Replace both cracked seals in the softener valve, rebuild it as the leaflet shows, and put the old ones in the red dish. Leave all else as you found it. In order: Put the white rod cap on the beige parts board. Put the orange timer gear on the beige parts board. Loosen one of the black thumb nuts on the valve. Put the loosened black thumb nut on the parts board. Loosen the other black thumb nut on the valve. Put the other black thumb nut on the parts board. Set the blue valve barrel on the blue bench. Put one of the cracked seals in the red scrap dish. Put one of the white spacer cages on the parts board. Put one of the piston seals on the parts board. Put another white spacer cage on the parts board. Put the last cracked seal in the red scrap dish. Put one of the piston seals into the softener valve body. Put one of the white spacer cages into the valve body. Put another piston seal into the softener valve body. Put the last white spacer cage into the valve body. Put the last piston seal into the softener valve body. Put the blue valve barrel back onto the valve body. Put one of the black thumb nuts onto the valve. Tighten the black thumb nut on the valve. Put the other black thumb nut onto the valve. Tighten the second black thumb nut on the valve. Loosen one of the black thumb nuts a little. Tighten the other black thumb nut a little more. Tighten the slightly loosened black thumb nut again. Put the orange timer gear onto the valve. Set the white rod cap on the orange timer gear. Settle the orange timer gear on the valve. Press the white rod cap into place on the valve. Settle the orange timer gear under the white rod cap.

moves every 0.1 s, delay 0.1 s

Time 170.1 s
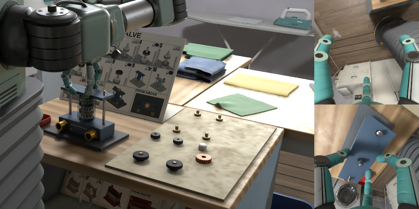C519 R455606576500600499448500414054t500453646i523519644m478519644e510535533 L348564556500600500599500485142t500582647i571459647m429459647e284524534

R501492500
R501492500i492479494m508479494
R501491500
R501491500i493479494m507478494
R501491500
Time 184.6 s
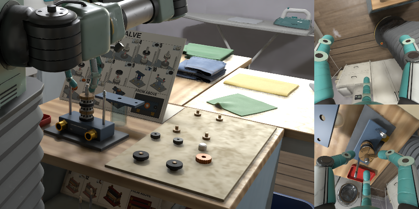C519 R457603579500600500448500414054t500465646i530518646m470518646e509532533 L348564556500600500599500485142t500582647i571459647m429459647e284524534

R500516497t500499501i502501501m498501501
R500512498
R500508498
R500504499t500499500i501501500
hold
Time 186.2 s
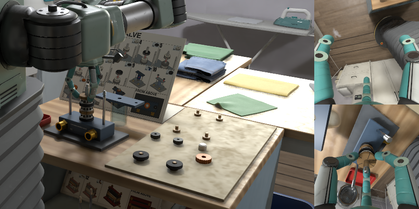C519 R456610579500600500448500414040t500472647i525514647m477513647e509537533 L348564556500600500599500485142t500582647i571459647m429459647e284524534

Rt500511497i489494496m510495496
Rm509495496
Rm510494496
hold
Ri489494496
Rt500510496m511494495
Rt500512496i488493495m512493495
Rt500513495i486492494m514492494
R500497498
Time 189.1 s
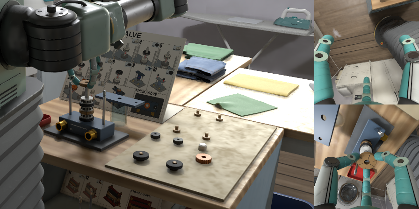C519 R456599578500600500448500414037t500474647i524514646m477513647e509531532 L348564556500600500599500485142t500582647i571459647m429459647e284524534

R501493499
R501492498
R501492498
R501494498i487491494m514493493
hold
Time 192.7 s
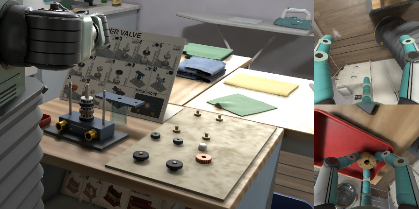C519 R402637580500600500448500414038t500474647i524514646m477513647e463558549 L348564556500600500599500485142t500582647i571459647m429459647e285524534

Rt500498500i502501500m498501500
Rt500497500i503501500m498502500
Rt500497500i503502500m497502500
Rt500496500i502501500
Ri500500499
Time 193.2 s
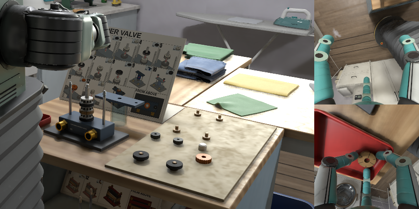C519 R402637580500600500448500414047t500469647i528516647m473516647e463558549 L348564556500600500599500485142t500582647i571459647m429459647e285524534

Ri499500500
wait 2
R501490499
R501479500
R501465500
R501457500
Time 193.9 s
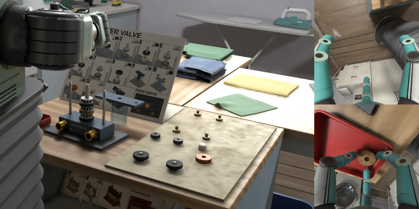C519 R402633580500600500448500414048t500468647i527516647m473516647e463554549 L348564556500600500599500485142t500582647i571459647m429459647e285524534

R503454498
R507454498i501500500m499500500
R514457497
R520459497t500499500
R526463496
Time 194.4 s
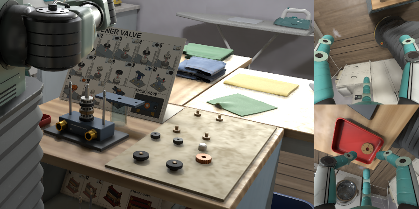C519 R405614580500600500448500414049t500468647i528516647m472516647e469541549 L348564556500600500599500485142t500582647i571459647m429459647e285524534

R531466495t500498500i501501500m499501500
R536469495
R539471495i502501500m498501500
R540474496
R540477496
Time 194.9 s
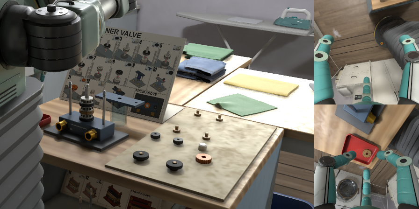C519 R420600580500600500448500414052t500466647i530517647m471517647e483531545 L348564556500600500599500485142t500582647i571459647m429459647e285524534

R542481496
R544486495
R545491495
R546495495
R547498495
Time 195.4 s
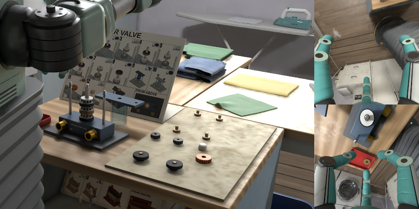C519 R439593579500600500448500414053t500466647i530517647m470517647e499527538 L348564556500600500599500485142t500582647i571459647m429459647e284524534

R546500495
R537505496
R525511497
R513516498
R505516498
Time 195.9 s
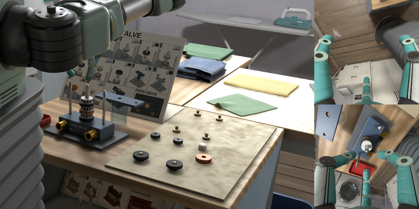C519 R456596579500600500448500414053t500466647i530517647m470517647e509529532 L348564556500600500599500485142t500582647i571459647m429459647e284524534

R501510498
hold
hold
hold
R501504499
R501510499t500501500i499500500m501499500
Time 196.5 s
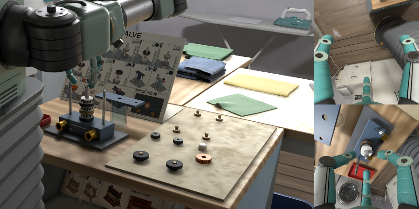C519 R456599579500600500448500414053t500466647i530517647m470517647e509531533 L348564556500600500599500485142t500582647i571459647m429459647e284524534

R501518499
R501521498t500502500i499499500m502499500
R501522498t500501500i499499500m501500500
R501519498
R501515499
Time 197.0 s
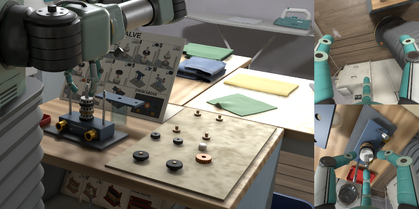C519 R457607579500600500448500414050t500467647i529517647m471517647e509535533 L348564556500600500599500485142t500582647i571459647m429459647e284524534

R501511499
hold
hold
hold
Rt500505500i496498500m504497500
Rt500506500m505497500
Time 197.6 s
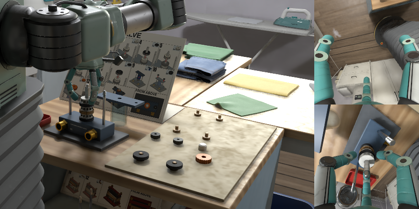C519 R457612579500600500448500414050t500467647i529517647m471517647e509538534 L348564556500600500599500485142t500582647i571459647m429459647e284524534

Rt500506500i495497500m505497500
Rt500506500i495497500m505497500
Rt500506500i495497500m505497500
Rt500506500i495497500m505497500
Rt500501500i495497500m503499500
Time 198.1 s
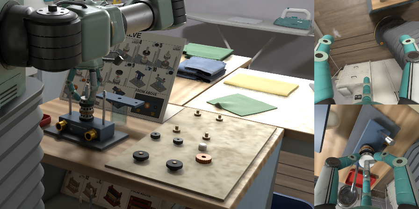C519 R457612579500600500448500414032t500477647i522513647m479512647e509538534 L348564556500600500599500485142t500582647i571459647m429459647e284524534

Rt500504498i495497498m506497497
Rt500509496i490494495m511494495
Rt500512494i486492492m515491492
hold
Rt500511495m514492493
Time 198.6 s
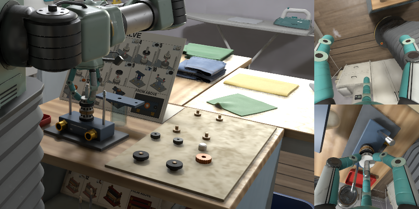C519 R457612579500600500448500414029t500479646i520511646m480511646e509538534 L348564556500600500599500485142t500582647i571459647m429459647e284524534

R500499498
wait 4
R500498498
R501497498
R501495498
R501494499
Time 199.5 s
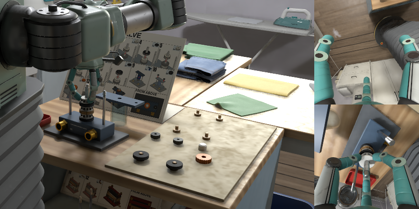C519 R457611579500600500448500414029t500479646i520511646m480511646e509538533 L348564556500600500599500485142t500582647i571459647m429459647e284524534

R500493499
R500493499
R500492499
R500492499
R501492499
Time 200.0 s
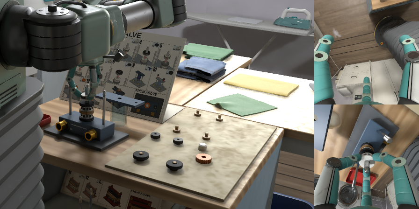C519 R457609579500600500448500414029t500479646i520511646m480511646e509536533 L348564556500600500599500485142t500582647i571459647m429459647e284524534

R501492499
R501492498
R500492498
R500492498
R500493498
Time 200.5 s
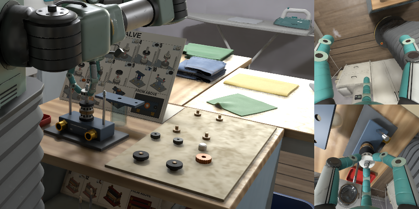C519 R457606579500600500448500414029t500479646i520511646m480511646e509534533 L348564556500600500599500485142t500582647i571459647m429459647e284524534

R500493498i486494494
R501493498
R501492498
R501492498
R500492498
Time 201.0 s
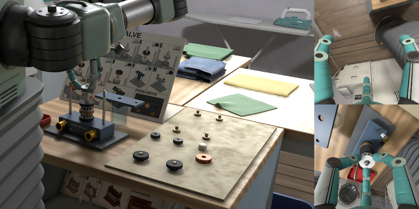C519 R457603579500600500448500414029t500479646i520512646m480511646e510533533 L348564556500600500599500485142t500582647i571459647m429459647e284524534

R500492499
R500491499
R501491498
R501492498
R501493498
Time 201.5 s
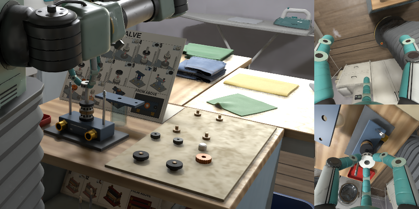C519 R457600579500600500448500414029t500479646i520512646m480511646e510531532 L348564556500600500599500485142t500582647i571459647m429459647e284524534

R500493499
R500492499
R500492499
R500492499
hold
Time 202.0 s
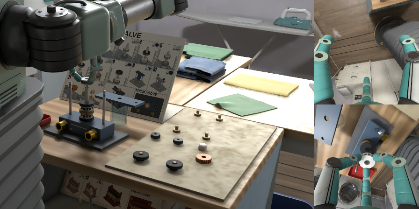C519 R457597579500600500448500414029t500479646i520512646m480511646e509529532 L348564556500600500599500485142t500582647i571459647m429459647e284524534

hold
R501499498
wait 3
R509498494t500510496i487492494m515493493
R518497489
R530496482
